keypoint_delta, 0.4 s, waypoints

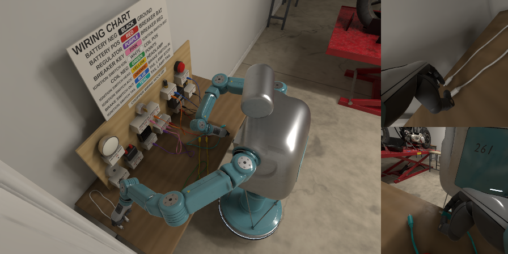R 124 1075 803, 22 85 48, 90 1 -44, 1, tips 15 35 106, 18 57 109, 6 45 63. L -393 1093 319, 4 100 -3, 61 0 79, 10, tips 18 -29 106, 18 -65 108, 6 -44 74. Base. Camera 1927, -5 78 62, 100 6 0

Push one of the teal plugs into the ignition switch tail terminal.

R498539502509499497500499500t502505498i501493496m500500499 L500500500497500496502500503t500500500i500500500m500500500 B500500500
